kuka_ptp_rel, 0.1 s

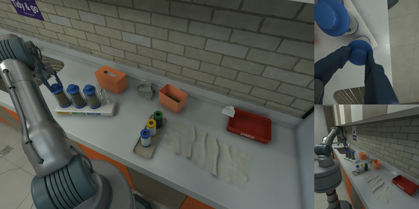R joints -65 57 63 0 60 -4, 334 644 206, 0 0 -100, -93 37 0, 40. Torso joints 391. Base. Camera 49 -263 901, 56 33 -76, 53 -85 1

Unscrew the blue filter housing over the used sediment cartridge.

PTP_REL {A1 0.01, A2 -0.22, A3 0.45, A4 0.01, A5 -0.24, A6 -4.00}
GRIP(31.1)
